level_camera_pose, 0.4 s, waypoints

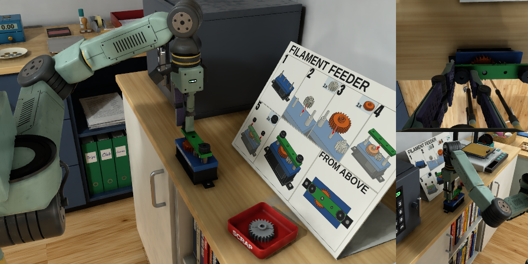R -27 444 823, 0 100 1, 35 1 -94, 24. Base. Camera 1405, 0 50 87, 100 0 0
R493611456500600501535501406024 B500500500

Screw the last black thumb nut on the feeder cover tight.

R493611456501600500535500406038
